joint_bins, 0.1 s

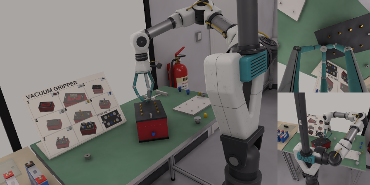R joints 125 24 -118 98 -64 73 148, 491 -13 125, 0 0 -100, -7 100 0, 19, tips 0 -17 199, 14 8 199, -12 8 199. Torso joints 306. Base. Camera -274 650 517, 74 -59 -33, -66 -74 -13

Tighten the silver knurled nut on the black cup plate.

128 128 128 128 128 128 131 7 128 128 128 128 128 128 128 128 128 128 128 128 128
